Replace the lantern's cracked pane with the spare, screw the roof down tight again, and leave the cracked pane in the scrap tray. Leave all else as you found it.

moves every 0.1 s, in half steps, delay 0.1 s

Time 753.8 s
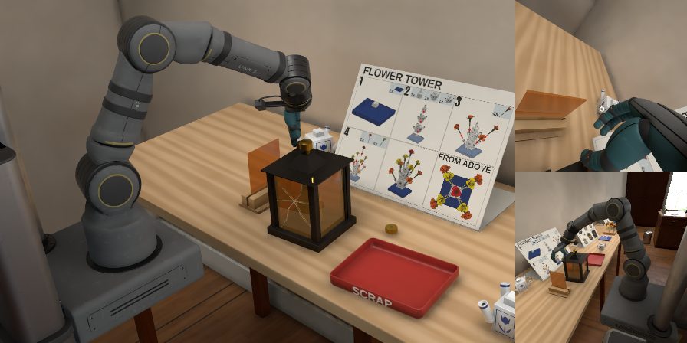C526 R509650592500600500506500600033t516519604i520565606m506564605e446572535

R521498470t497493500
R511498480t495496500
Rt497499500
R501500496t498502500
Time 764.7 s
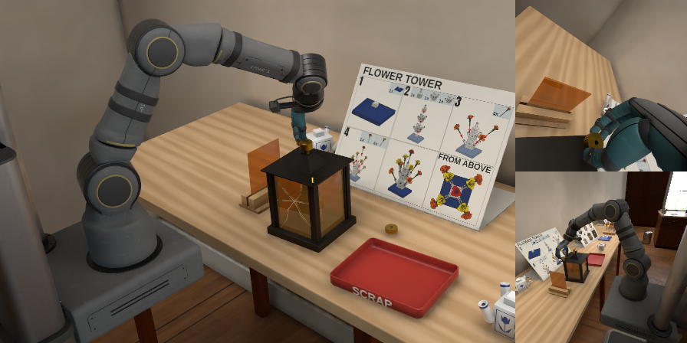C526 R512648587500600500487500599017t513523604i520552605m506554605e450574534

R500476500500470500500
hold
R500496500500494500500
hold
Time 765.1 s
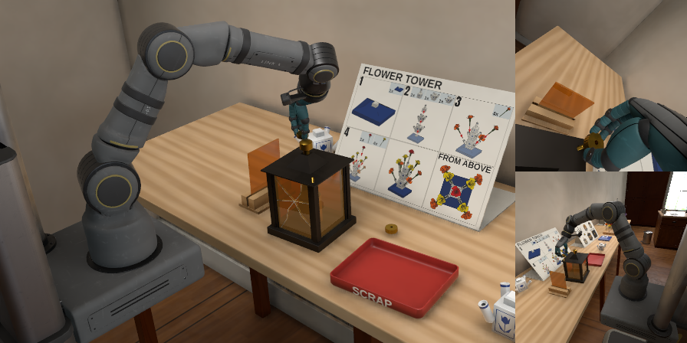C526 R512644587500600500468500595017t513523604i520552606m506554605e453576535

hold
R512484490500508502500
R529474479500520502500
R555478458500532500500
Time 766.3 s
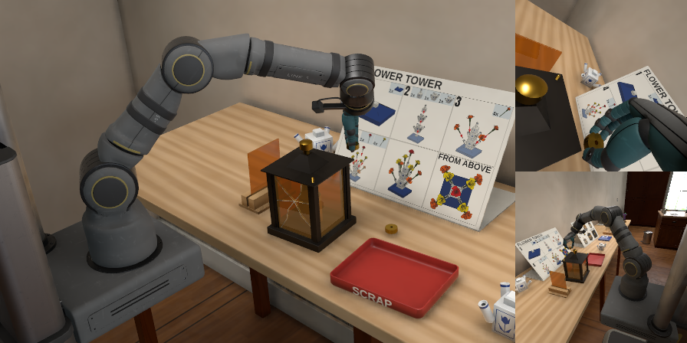C526 R540646567499600500515500599017t513523604i520552606m505553605e463583531

R591548431500546500500
R586562434500548498500e542552495
R578574437500548498500
R566588448500548498500
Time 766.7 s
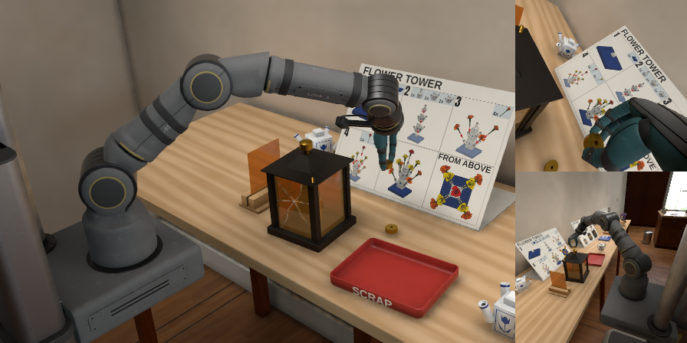C526 R555654555499600500541500591017t514523604i520552606m505553605e471591529

R554598460500548498500
R539608471500548498500
R529612481498546498500
R518612489498544498500
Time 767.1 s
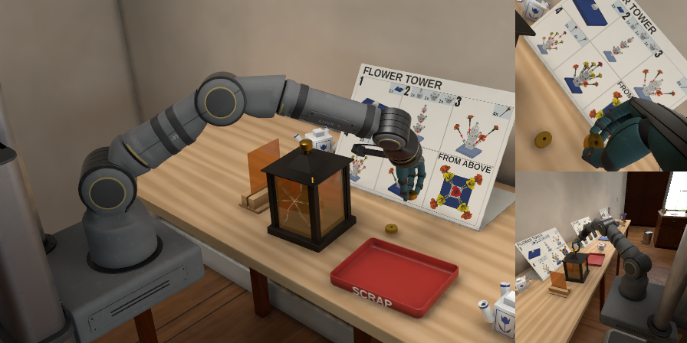C526 R565669547499600501564500577017t514523604i520552606m505553605e476599529

R511604496500540500500
R506586499500530500500t500517495m500493498
R504566501500518500500t500513497i499493498m500495499
R502540502t500504499i500498499m500498499
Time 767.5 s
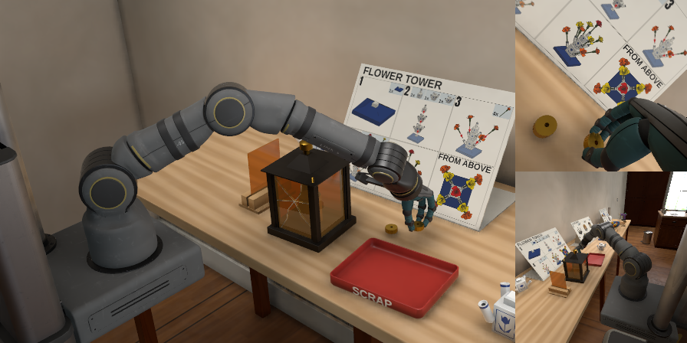C526 R568686546499600501580500560017t514523604i520551606m505553605e479605530

Rt501499500i500501500m500500499
Rt501499500i500501500m500501499
Rt501499500i500502500m500502500
Rt500498500i500503500m500502500
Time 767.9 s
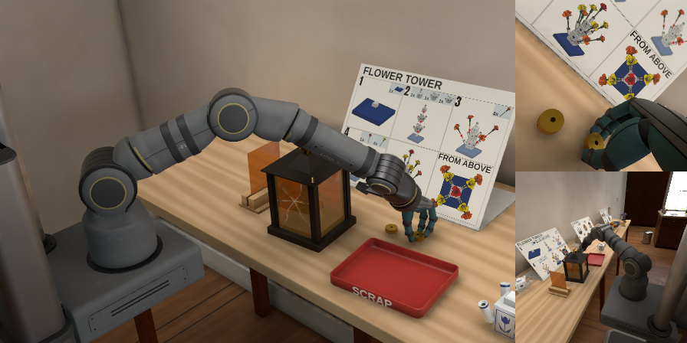C526 R568691546499600500582500557020t513521605i521553606m505555605e480607531

Rt500494500i499507500m500506500
Rt500492500i499511500m500509500
Rt499495500
hold
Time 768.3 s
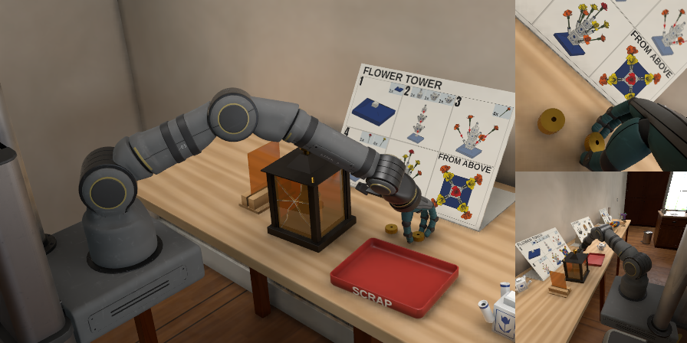C526 R568692546499600500582500557031t514516605i520560606m505560605e480607531

Ri500501500
hold
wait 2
R500474500t500495500i500505500m500505500
R500446500500498500500
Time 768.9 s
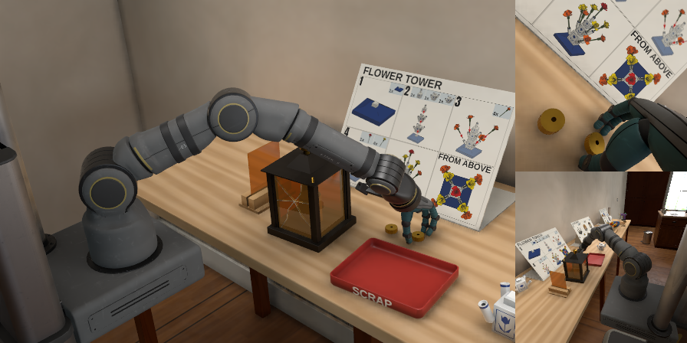C526 R568691546499600500582500557038t513514605i520565606m505565605e480607531

R494410501500496498500
R487390504500492500500
R470380511500490500500
R455378520500490500500
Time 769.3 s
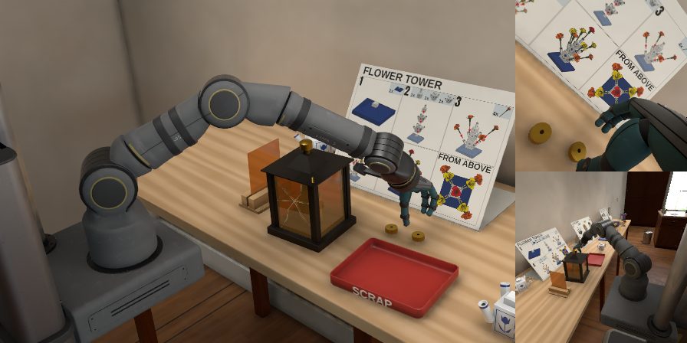C526 R567677546500600500580500560047t513509605i520569606m505569605e476600531

R434386528500490500500e432412516
R418394531500488502500
R407406535500488502500
R399414538500488502500
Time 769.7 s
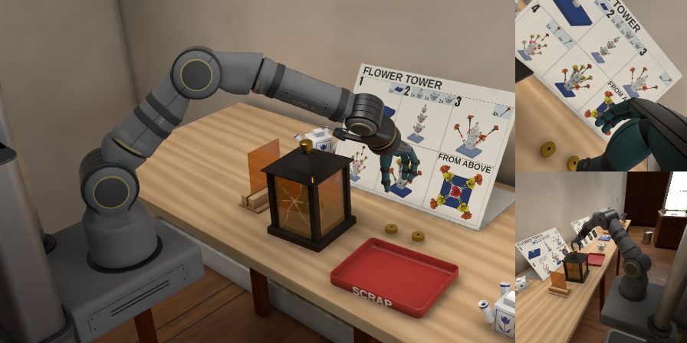C526 R556659551500600500576499565048t513509605i520569606m505570605e466586533

R396420541500488502500
R394426541498488502500
R390430542498488502500
R385432541498488502500
